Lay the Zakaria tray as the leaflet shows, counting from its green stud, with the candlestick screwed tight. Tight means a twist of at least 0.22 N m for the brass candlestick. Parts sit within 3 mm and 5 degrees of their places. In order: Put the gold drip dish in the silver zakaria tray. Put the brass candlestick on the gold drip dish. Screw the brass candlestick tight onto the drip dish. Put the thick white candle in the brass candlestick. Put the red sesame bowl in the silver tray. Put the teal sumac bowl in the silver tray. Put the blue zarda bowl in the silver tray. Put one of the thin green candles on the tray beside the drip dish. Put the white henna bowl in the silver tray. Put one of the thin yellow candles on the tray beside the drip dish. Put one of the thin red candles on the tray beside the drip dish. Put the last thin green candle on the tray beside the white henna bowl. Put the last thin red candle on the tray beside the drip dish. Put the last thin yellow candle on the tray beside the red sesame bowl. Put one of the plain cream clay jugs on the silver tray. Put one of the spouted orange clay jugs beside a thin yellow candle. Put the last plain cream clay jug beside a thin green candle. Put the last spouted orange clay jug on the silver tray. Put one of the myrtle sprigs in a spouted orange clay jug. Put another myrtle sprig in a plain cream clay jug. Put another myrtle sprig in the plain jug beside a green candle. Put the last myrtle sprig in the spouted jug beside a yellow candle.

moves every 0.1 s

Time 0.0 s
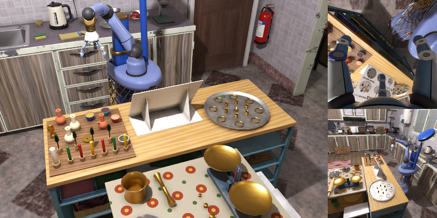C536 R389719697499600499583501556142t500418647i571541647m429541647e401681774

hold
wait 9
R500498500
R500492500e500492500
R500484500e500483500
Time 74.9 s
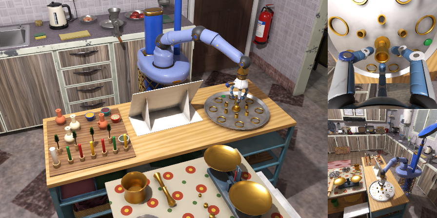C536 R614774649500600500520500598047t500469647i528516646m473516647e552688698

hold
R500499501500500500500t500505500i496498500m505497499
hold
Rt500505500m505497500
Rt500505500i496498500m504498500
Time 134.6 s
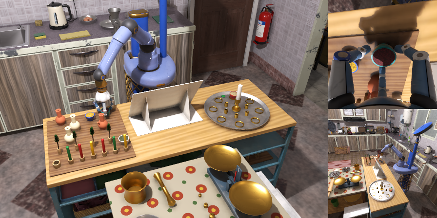C536 R407788636500600500596500473063t500461646i534520647m465520646e449670680

Ri496497500m504498500
Rt500504500i496497500m504498500
Rt500504500i501501500m504498500
Rt500504500m504498500
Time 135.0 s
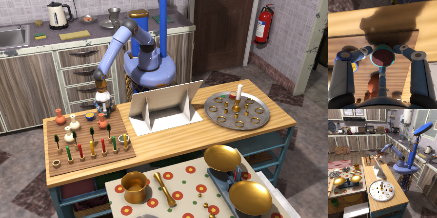C536 R407788636500600500596500473055t500466646i532518647m469518647e449670680

Rt500499500m504497500
Rt500503499i493496499m504497499
Rt500507498i487493497m509494497
Rt500511497i483490495m513493495
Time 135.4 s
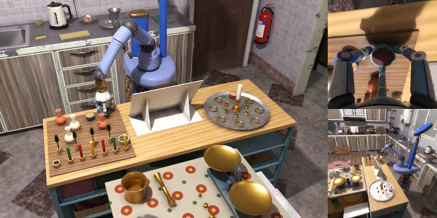C536 R407789636500600500596500473052t500467646i531518647m472516646e449670680

Rt500511497i485491495m513493495
hold
hold
R505494502m512494496
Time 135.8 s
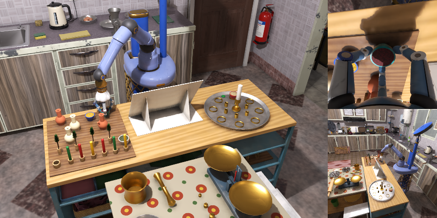C536 R407788636500600500596500473051t500467646i531518647m472516646e449670680

R510488505499499500500
R520484510499497500500
R531483515500495500500
R540482519501494500500
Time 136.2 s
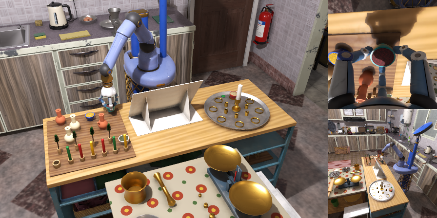C536 R418782641500600499597500478051t500467646i531518647m472516646e455663685

R545480521501493500500
R546479521501493500500e527476528
R547479520501493499500e526478530
R549480519501493499500
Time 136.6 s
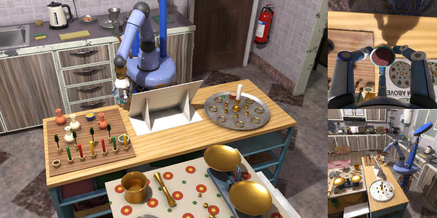C536 R438773650500600499599500488051t500467646i531518646m472516646e466652698

R549480518501493500500
R550480517501493500500
R551481516501493499500
R551481515501493499500
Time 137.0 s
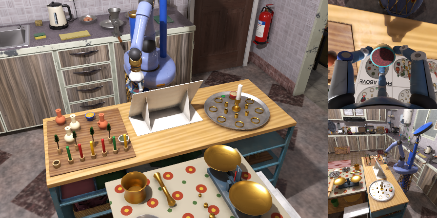C536 R460764657499600499600501498051t500467646i531518646m472516646e473645713

R551481513501493499500
R551482512501493499500
R551482510500493499500
R552482509500493500500
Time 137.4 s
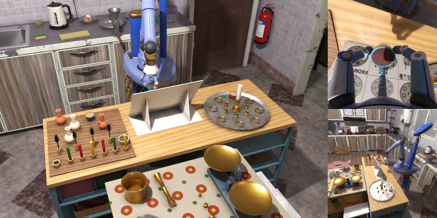C536 R482756662500600498600501509051t500467646i531518646m472516646e475642724

R553482507501493500500
R553483505501493499500
R554484504501493499500
R554484502500493499500
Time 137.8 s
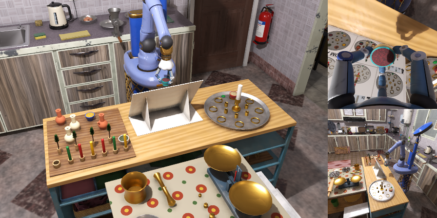C536 R505749664499600499598501519051t500467646i531518646m472516646e477642727

R554485500500493499500
R554486498501493499500
R555486496501493499500
R554487495500493499500
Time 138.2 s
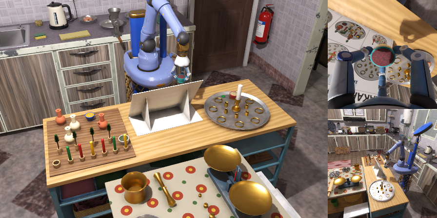C536 R528743663499600500596501529051t500467646i531518646m472516646e484643723

R554488493500493499500
R554489491500493499500
R554490489500493499500
R553492487499493499500e532517482
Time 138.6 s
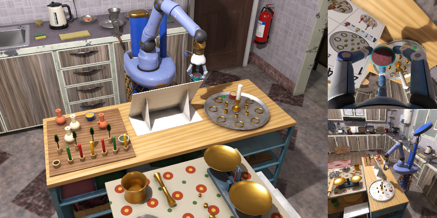C536 R552739659500600500592500539051t500467646i531518646m472516646e495648714

R553495486499493499500
R549509486499493499500
R542525487500493499500
R531540490500493499500
